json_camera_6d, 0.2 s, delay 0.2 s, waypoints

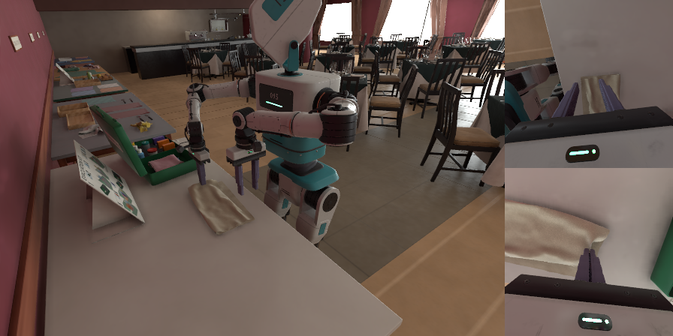R -231 64 1258, 3 88 47, -56 -37 74, 2. L -16 72 965, 3 88 48, -82 29 -48, 50. Base. Camera 1500, -3 -88 -48
{"right": {"position": [-0.231, 0.064, 1.258], "rotation": [-0.824, 0.292, -0.485, -0.565, -0.372, 0.736], "gripper": 0.002}, "left": {"position": [-0.016, 0.072, 0.965], "rotation": [0.566, 0.379, -0.732, -0.824, 0.295, -0.484], "gripper": 0.050}, "base": [0.000, 0.000, 0.000]}

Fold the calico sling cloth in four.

{"right": {"position": [-0.233, 0.059, 1.256], "rotation": [-0.824, 0.297, -0.483, -0.565, -0.374, 0.735], "gripper": 0.000}, "left": {"position": [-0.016, 0.072, 0.966], "rotation": [0.567, 0.379, -0.731, -0.823, 0.298, -0.483], "gripper": 0.050}, "base": [0.000, 0.000, 0.000]}
